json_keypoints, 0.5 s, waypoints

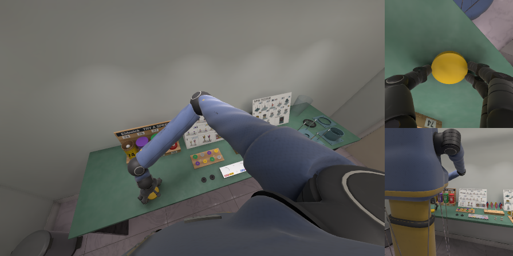R 447 153 25, 11 8 -99, -58 82 1, 77, tips 0 -50 176, 15 50 178, -15 50 178. Base. Camera 132 -26 936, 63 -20 -75, -30 -95 0
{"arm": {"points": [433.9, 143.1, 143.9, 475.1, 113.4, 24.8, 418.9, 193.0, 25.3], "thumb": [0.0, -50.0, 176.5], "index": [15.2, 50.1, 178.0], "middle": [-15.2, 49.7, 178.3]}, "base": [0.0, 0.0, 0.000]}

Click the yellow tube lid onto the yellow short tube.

{"arm": {"points": [435.3, 144.4, 192.0, 472.3, 120.8, 73.0, 424.8, 188.1, 73.4], "thumb": [0.0, -36.0, 174.6], "index": [15.2, 37.2, 177.0], "middle": [-15.2, 37.8, 177.3]}}
